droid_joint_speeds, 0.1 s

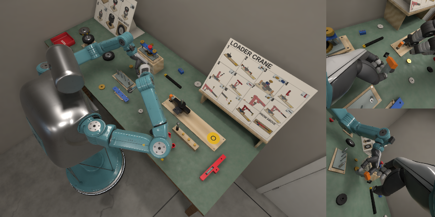R joints 101 60 -49 126 88 -66 11, 505 -151 196, 34 18 -92, 52 78 34, 34, tips 15 22 124, 24 71 125, 6 71 125. L joints 93 11 -52 87 83 -90 72, 518 -66 113, -57 -49 -66, -82 30 49, 10, tips 16 -36 123, 24 -61 124, 7 -61 124. Torso joints 148. Base. Camera 77 -740 1043, 35 39 -85, 74 -68 0

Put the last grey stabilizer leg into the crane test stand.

[0.00, 0.00, 0.00, 0.00, 0.00, 0.00, 0.01, 0.64, 0.000, 0.000, 0.000, 0.000, 0.000, 0.000, 0.000, 0.000, 0.000, 0.07, -0.36, 0.00, -0.41, 0.09, -0.05, 0.57, 1.00, 0.000, 0.000, 0.000, 0.000, 0.000, 0.000, 0.000, 0.000, 0.000, 0.000, 0.000, 0.000, 0.00]
